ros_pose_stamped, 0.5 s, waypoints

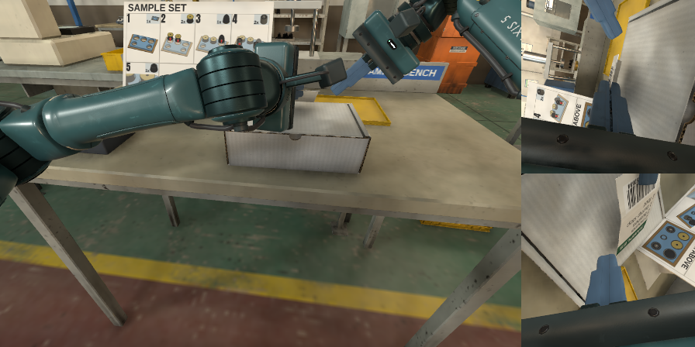R 608 -82 129, 16 64 -75, 18 73 66, 0. L 545 1 138, 91 -32 -26, -28 0 -96, 0. Base. Head 7 36. Camera 116 11 262, 81 10 -58, 12 -99 0
right_pose: {position: {x: 0.6076, y: -0.0823, z: 0.1285}, orientation: {x: 0.113, y: 0.929, z: 0.350, w: 0.041}}
right_gripper: {position: 0.0000}
left_pose: {position: {x: 0.5452, y: 0.0006, z: 0.1383}, orientation: {x: -0.487, y: 0.628, z: -0.512, w: 0.327}}
left_gripper: {position: 0.0003}
base: {forward: 0.0000, left: 0.0000, turn_left: 0.000}
head: {pan: 0.122, tilt: 0.621}

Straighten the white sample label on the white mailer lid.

left_pose: {position: {x: 0.5443, y: 0.0004, z: 0.1303}, orientation: {x: -0.492, y: 0.627, z: -0.508, w: 0.326}}
left_gripper: {position: 0.0000}
